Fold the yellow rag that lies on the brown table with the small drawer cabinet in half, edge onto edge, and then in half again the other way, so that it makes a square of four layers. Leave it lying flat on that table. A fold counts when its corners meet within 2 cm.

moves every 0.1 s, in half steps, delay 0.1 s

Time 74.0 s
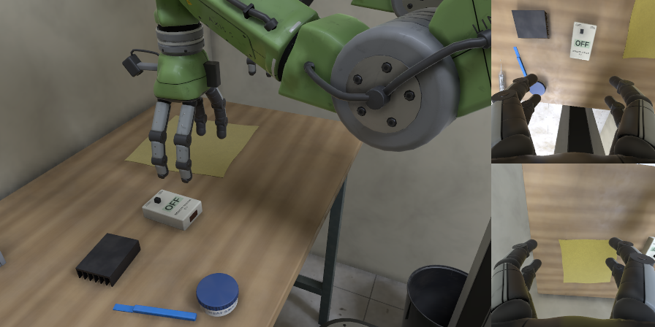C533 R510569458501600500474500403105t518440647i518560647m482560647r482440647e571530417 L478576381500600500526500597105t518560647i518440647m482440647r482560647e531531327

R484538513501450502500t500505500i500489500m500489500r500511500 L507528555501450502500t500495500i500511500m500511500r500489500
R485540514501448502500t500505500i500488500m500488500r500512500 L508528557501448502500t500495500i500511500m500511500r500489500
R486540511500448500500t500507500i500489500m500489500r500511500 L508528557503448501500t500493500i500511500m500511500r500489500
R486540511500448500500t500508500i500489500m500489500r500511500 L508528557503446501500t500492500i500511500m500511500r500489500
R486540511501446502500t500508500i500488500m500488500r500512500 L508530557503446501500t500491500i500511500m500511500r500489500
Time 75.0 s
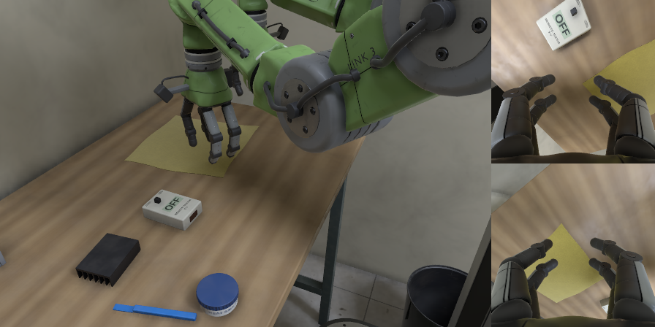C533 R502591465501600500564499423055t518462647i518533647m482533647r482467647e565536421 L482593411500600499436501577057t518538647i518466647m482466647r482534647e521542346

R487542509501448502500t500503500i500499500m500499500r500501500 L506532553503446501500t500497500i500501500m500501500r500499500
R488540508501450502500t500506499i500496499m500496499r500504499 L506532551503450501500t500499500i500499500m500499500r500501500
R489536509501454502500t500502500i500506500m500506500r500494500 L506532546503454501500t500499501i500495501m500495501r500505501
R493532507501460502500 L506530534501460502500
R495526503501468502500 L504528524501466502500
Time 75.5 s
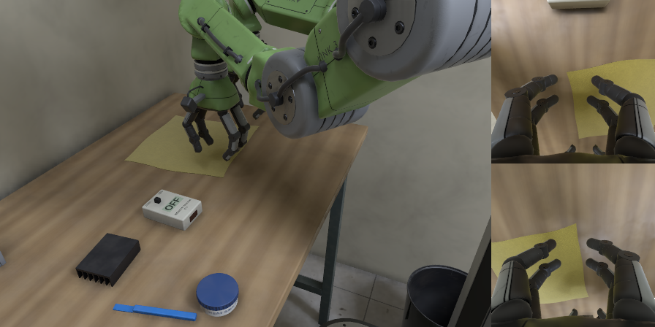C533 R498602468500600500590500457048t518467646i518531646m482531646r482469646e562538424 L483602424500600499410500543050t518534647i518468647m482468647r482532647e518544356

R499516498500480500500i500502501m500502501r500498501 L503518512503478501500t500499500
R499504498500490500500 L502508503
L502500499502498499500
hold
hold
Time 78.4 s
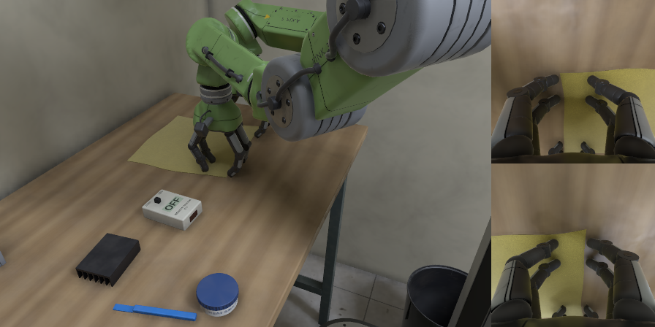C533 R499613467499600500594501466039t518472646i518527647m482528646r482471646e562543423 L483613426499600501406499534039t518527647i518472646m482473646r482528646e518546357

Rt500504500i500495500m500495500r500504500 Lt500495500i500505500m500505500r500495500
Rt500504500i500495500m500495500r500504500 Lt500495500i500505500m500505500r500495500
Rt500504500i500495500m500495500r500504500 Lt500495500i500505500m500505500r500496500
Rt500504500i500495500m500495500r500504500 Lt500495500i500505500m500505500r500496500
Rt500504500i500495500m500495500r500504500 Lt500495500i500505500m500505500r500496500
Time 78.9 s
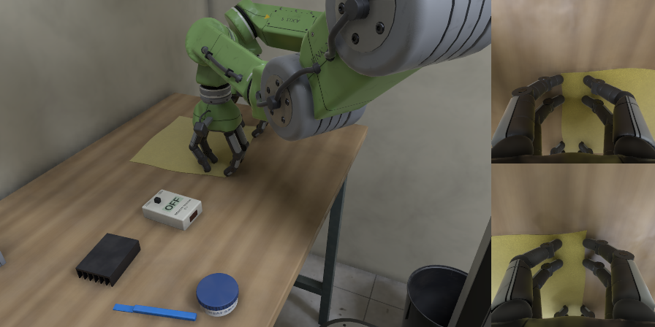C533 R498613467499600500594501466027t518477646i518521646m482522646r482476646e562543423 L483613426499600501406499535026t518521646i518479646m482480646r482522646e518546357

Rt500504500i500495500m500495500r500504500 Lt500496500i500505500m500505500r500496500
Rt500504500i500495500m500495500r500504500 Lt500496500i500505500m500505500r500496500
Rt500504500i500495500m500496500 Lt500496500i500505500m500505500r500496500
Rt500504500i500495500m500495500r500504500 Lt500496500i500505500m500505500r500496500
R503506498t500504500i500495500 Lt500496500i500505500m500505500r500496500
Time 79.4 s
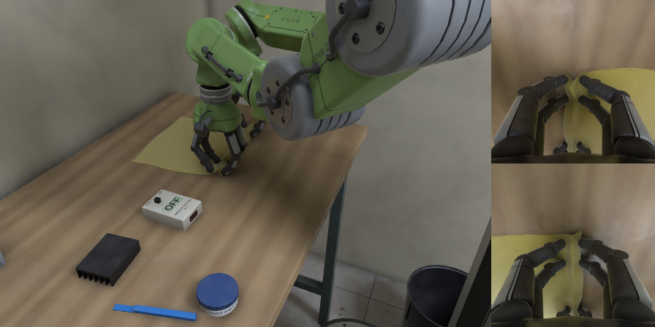C533 R498613467499600501594501466015t518483646i518514646m482516646r482481646e562543423 L483613426499600500406499535013t518515646i518486646m482487646r482516646e518546357

Rt500504500i500495500m500496500r500504500 Lt500496500i500505500m500505500r500496500
Rt500504500i500495500m500496500 Li500505500m500505500r500496500
Rt500503501i500495500m500496500r500503501 Lt500497500i500505500m500505500r500496500
Rt500503501i500495500m500496500r500503501 Lt500497501i500505500m500505500r500496501
Rt500504500i500495500m500496500r500504500 Lt500497501i500505500m500505500r500496501
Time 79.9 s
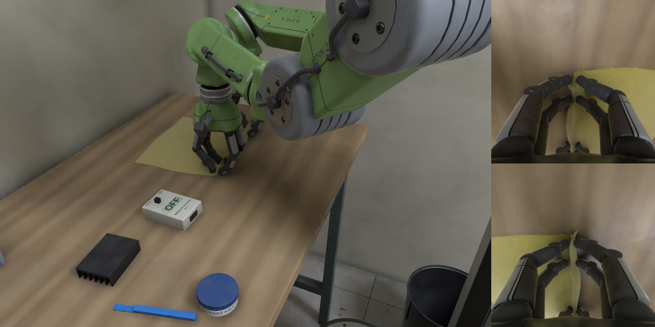C533 R498613467499600501594501466002t518489647i518507647m482510646r482485646e562543423 L483613426499600500406499535003t518511646i518492647m482493647r482511646e518546357

Rt500505500i500495500m500496500r500505500 Lt500496500i500505500m500506500r500495500
Rt500503500i500494500m500495500r500505500 Lt500495500i500506500m500507499r500494500
R503504498t500500499m500495500r500504500 L502506496t500498499i500505499m500503498r500497499
R501500497t500500499i500498499m500495500r500505500 L500502496t500490496i500514493m500515493r500485494
R501488497498498497500m500494499r500506499 L502492496499498498500t500480490i500527484m500528484r500473485
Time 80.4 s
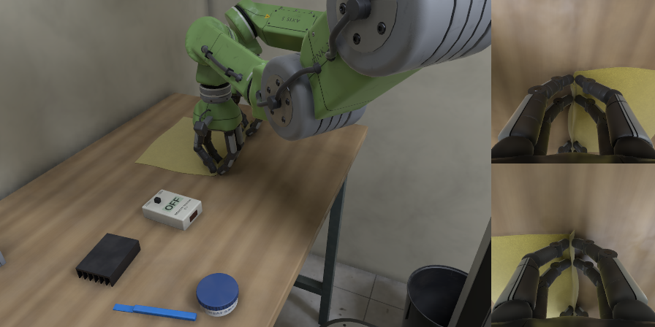C533 R498613467500600501594501465001t518488647i518504648m482506648r482489647e562543423 L483612426500600500406500535000t518510648i518494648m482494648r482510648e517546357

R503474498498496497500m500494499r500507499 L510476493498496497500t500473485i500535476m500537475r500464477
R513454491498492497500t500501500m500497499r500505499 L525454486498492494500
R525438484498490494500t500508497i500487494m500486493r500514494 L541436478498490494500
R540434477497488492500t500517492i500475486m500473484r500527485 L557436470497488492500
R548440474496488491500t500524486i500465476m500463474r500537476 L566442469496488491500
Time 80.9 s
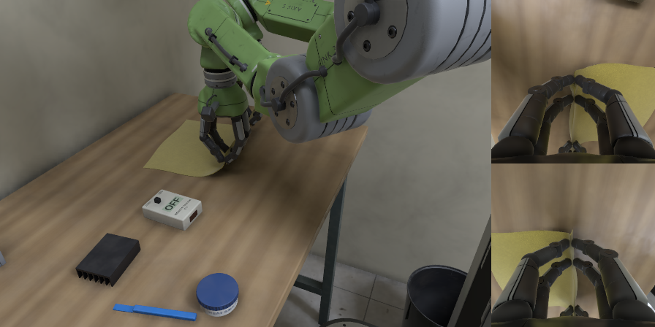C533 R503601465504600499596496472000t518489647i518504647m482506648r482490648e565540422 L491601422504600499404504528000t518509647i518494647m482494648r482510647e521545353

R556454473498486489500t500524487m500464475 L575454468496486491500
R559466474498486489500r500536477 L579466471496488491500
R555480479498490489500 L570480476497490492500
R543490486497492492500 L556490483497492492500
R526496493 L534496490
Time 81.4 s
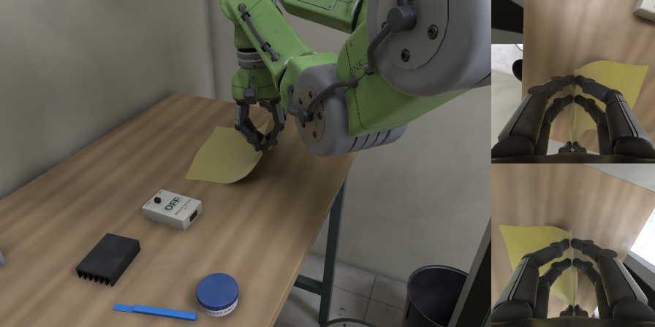C533 R517593459511599498598489482000t518490646i518503647m482506648r482490648e573536416 L509593416511599498402511518000t518509647i518494648m482494648r482510647e526546345

R511498495 L514498496
hold
hold
L501500497
R499500498 L498500497
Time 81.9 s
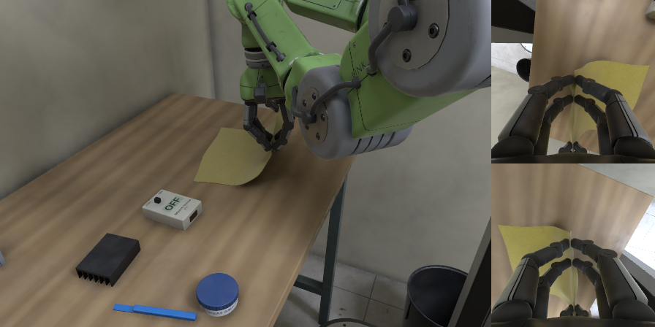C533 R518593459512599498598488483000t518490646i518503647m482506648r482490648e573535416 L510593415512599498402512517000t518509647i518494648m482494648r482510647e527546345

R486500500501500497500 L484500501
R469500503 L469502503501500497500
R454504506501500497500 L454504506500500496500
R446510509500502496500 L445510507500500496500
R442516509 L440516510500500496500
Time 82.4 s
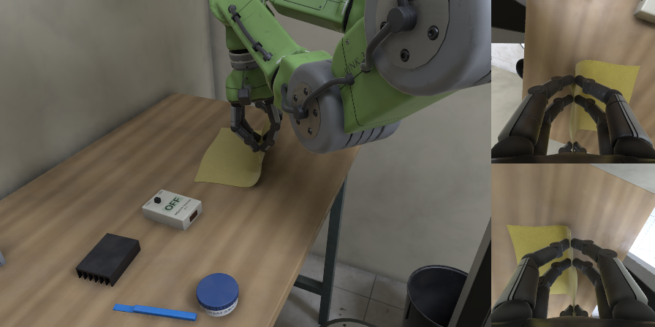C533 R509594460515599497597485483000t518490646i518503647m482506648r482490648e565535421 L501594417515599497403515517000t518509647i518494648m482494648r482510647e523544349

R442522509501502497500 L440524510500502496500
R445530507500502496500 L442530509
R449536506 L447538506501502497500
R458540506499500498500 L456542505501500497500
R467542505499500498500 L464542504501500497500
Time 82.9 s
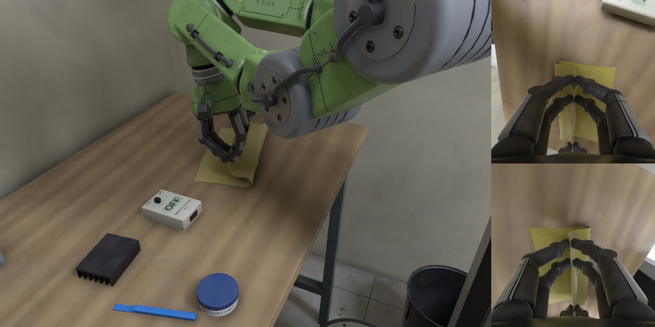C533 R495603463519598496596480482000t518490646i518503647m482506648r482490648e551536427 L487603420519598496404519519000t518509647i518494648m482494648r482510647e515544356

R476538504501502497500 L475536502501502497500
R484530501 L484528501
L493516500
R501504497 L499504498
hold
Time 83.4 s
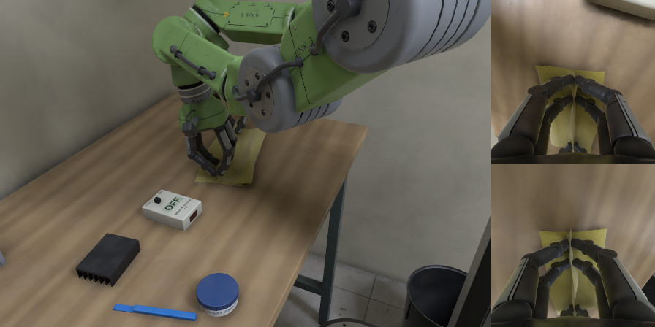C533 R491609463521598496596479481000t518490646i518503647m482505647r482490648e546537430 L483610420520598496404521519000t518509647i518494648m482494648r482510647e512543358

hold
hold
hold
hold
hold
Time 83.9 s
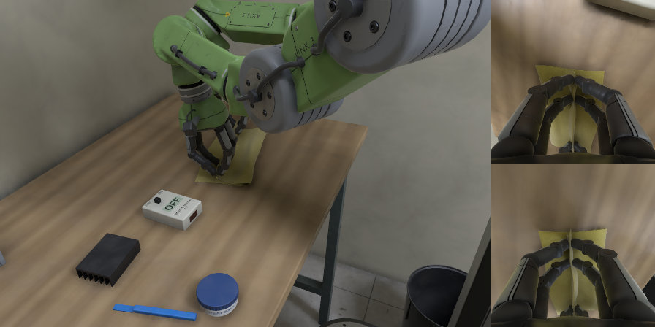C533 R491610463520598496596479481000t518490646i518503647m482505647r482490648e546537429 L483609420520598496404521519000t518509647i518494648m482494648r482510647e512543358

hold
hold
hold
hold
hold
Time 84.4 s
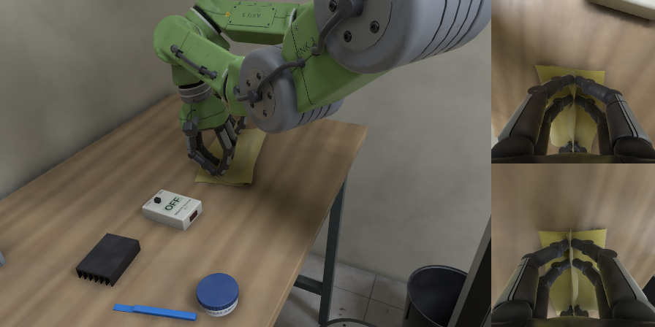C533 R491610463520598496596479481000t518490646i518503647m482505647r482490648e546537429 L483609420520598496404520519000t517509647i518494648m482494648r482510647e512543358

hold
hold
hold
hold
hold
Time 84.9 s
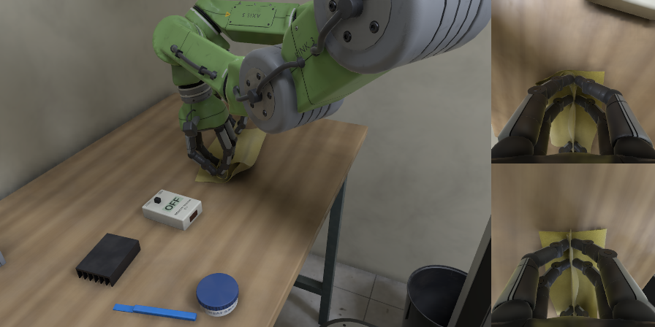C533 R491610463520598496596479481000t518490646i518503647m482505647r482490648e546537429 L483609420520598496404520519000t517509647i518494648m482494648r482510647e512543358

hold
hold
hold
hold
hold
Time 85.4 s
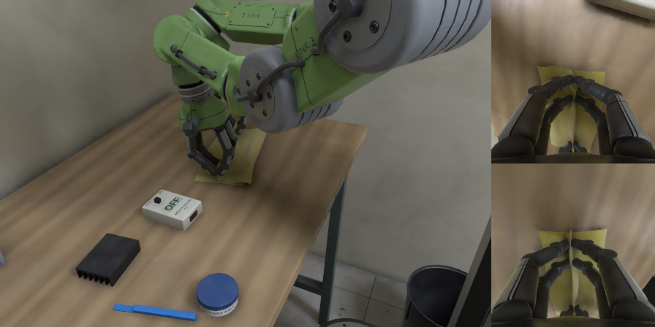C533 R491610463520598496596479481000t518490646i518503647m482505647r482490648e546537429 L483609420520598496404520519000t517509647i518494648m482494648r482510647e512543358

hold
hold
hold
hold
hold
Li500536475
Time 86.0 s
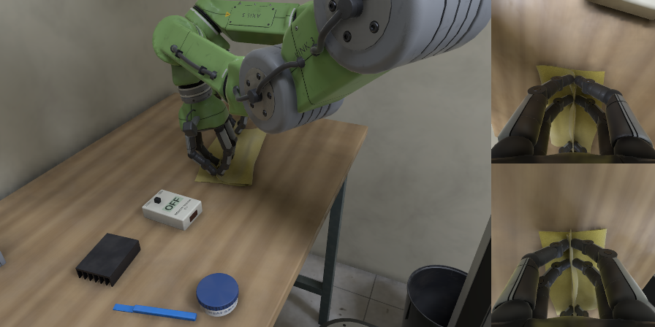C533 R491610463520598496596479481000t518490646i518503647m482505647r482490648e546537429 L483609420520598496404521519000t517509647i518494648m482494648r482510647e512543358

hold
hold
hold
hold
hold
